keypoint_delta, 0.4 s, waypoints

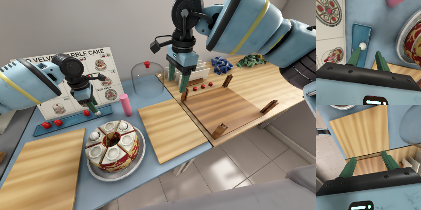R 73 236 345, -1 100 -1, -39 0 92, 75. L -311 379 351, 1 100 -1, 37 -1 -93, 44. Base. Camera 462, 0 72 69, 100 0 0

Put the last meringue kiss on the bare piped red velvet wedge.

R499500500502499500502501500 L484511512500501501500500501 B500500500
